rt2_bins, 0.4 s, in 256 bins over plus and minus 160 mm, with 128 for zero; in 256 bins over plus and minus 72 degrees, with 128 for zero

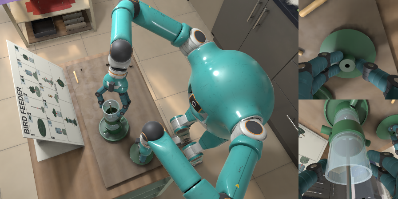R 529 -40 200, 31 35 -88, -74 68 1, 56, tips 0 -38 145, 12 36 147, -12 35 147. L 458 114 51, 9 -5 -99, 48 88 0, 20, tips 0 19 146, 12 -16 147, -12 -19 147. Base. Camera 597 357 1019, -23 -41 -88, -93 37 7

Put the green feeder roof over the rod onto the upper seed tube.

0 128 128 128 128 128 128 173 128 128 128 128 128 128 128 128 128 128 128 128 128 128 128 249 128 121 126 128 130 126 128 134 127 128 128 128
